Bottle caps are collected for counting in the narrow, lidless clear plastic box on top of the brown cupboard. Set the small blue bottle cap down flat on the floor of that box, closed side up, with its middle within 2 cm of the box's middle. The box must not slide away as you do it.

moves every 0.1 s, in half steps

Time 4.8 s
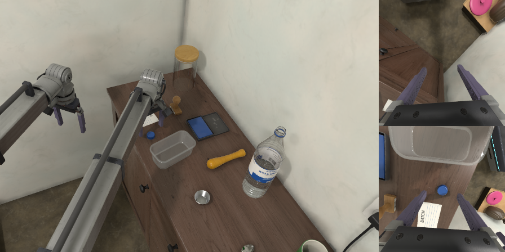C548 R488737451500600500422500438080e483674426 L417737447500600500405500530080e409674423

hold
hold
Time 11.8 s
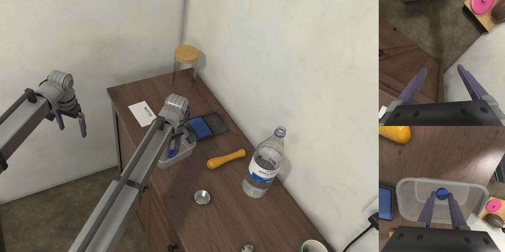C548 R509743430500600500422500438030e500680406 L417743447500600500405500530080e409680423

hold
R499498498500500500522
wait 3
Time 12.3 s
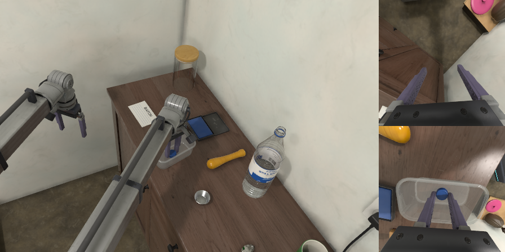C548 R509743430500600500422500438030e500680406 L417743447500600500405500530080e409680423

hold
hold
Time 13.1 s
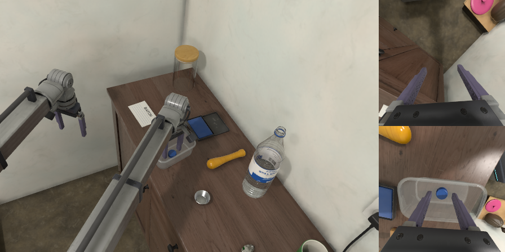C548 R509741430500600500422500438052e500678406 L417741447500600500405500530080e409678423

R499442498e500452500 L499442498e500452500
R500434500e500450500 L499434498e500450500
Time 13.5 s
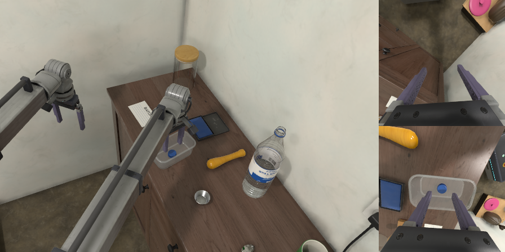C548 R509732430500600500422500438052e500668406 L417732447500600500405500530080e409668423

R499434498e499452498 L500434500e500452500
R499436498e499452498 L499436498e500452500
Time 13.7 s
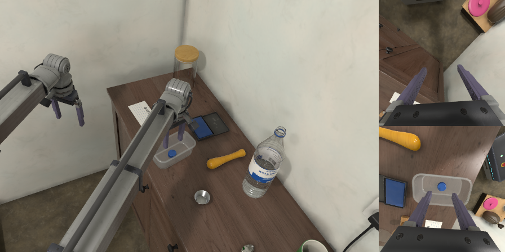C548 R509726430500600500422500438052e500663406 L417726447500600500405500530080e409663423

R499436498e500452500 L499436498e500452500
R499442498e500452500 L499442498e500452500
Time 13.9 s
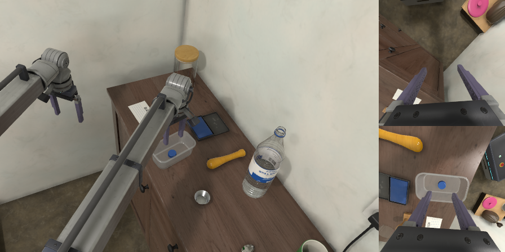C548 R509721430500600500422500438052e500658406 L417721447500600500405500530080e409658423

R499454498e500456500 L499454498e500456500
R500472500 L499472498
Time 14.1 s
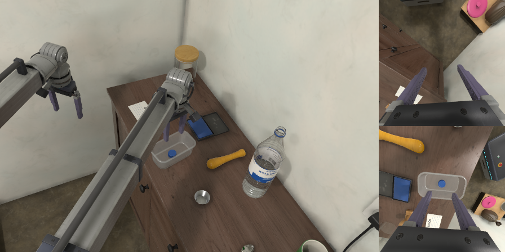C548 R509717430500600500422500438052e500653406 L417717447500600500405500530080e409653423

hold
hold
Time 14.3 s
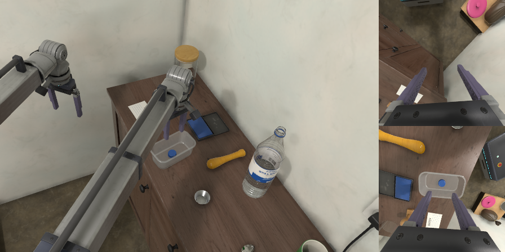C548 R509715430500600500422500438052e500652406 L417715447500600500405500530080e409652423

R499498498
hold
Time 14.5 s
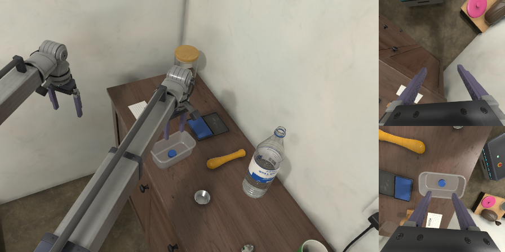C548 R509715430500600500422500438052e500652406 L417715447500600500405500530080e409652423

hold
hold
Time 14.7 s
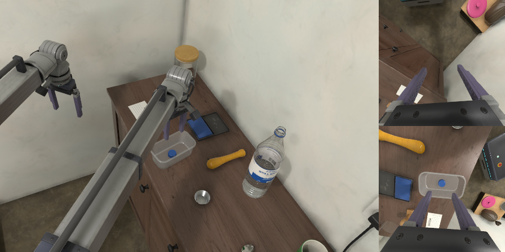C548 R509715430500600500422500438052e500652406 L417715447500600500405500530080e409652423

hold
hold
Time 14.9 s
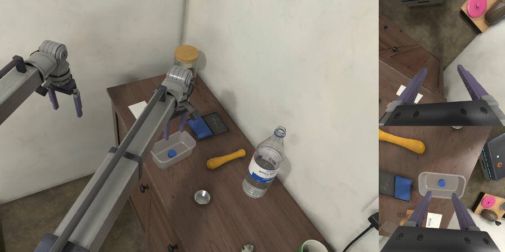C548 R509715430500600500422500438052e500652406 L417715447500600500405500530080e409652423

hold
hold
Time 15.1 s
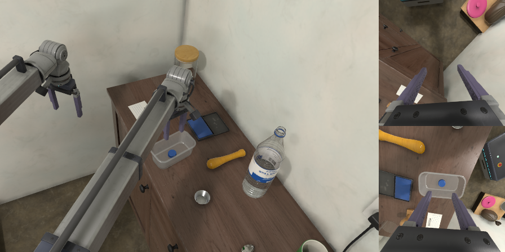C548 R509715430500600500422500438052e500652406 L417715447500600500405500530080e409652423

hold
hold
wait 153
done
